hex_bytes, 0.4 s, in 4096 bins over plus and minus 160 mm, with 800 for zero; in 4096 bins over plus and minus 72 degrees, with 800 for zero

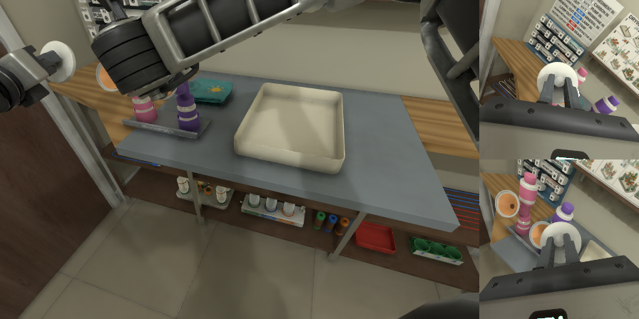R -136 150 433, -14 33 93, 74 -59 32, 18. L -379 155 453, -7 6 100, 91 -41 9, 19. Base. Head -21 43. Camera 394, 0 68 73, 100 0 0

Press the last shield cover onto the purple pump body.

8F059F8CA7E689E712FFF800800800800800800FFF800800800800800
